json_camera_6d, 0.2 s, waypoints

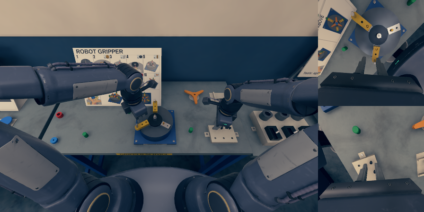R 267 88 657, 0 58 81, 26 -78 56, 21. L -89 45 597, 1 57 82, 54 69 -49, 30. Base. Head 0 54. Camera 647, 0 -58 -81
{"right": {"position": [0.267, 0.088, 0.657], "rotation": [-0.965, -0.214, 0.149, 0.261, -0.784, 0.562], "gripper": 0.021}, "left": {"position": [-0.089, 0.045, 0.597], "rotation": [0.845, -0.445, 0.297, 0.535, 0.688, -0.490], "gripper": 0.030}, "base": [0.000, 0.000, 0.000], "head": [-0.002, 0.950]}

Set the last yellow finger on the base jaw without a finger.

{"right": {"position": [0.267, 0.087, 0.658], "rotation": [-0.965, -0.214, 0.150, 0.261, -0.784, 0.562], "gripper": 0.021}, "left": {"position": [-0.135, 0.021, 0.599], "rotation": [0.799, -0.515, 0.309, 0.600, 0.652, -0.465], "gripper": 0.038}, "base": [0.000, 0.000, 0.000], "head": [-0.003, 0.950]}
